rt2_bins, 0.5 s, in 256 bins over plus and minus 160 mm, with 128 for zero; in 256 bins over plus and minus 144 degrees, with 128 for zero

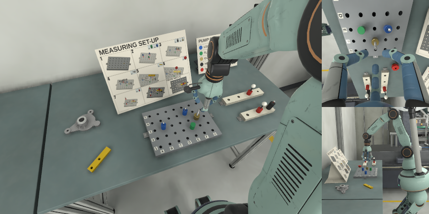R 379 -105 123, 3 -1 -100, 86 -51 3, 37, tips 0 -27 146, 23 13 146, -23 14 146. Base. Head -18 52. Camera 46 187 624, 59 -19 -79, -31 -95 0

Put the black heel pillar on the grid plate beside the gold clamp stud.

0 116 47 153 112 118 152 189 128 128 128 128 128 128 128 128 128 128 128 128 128 128
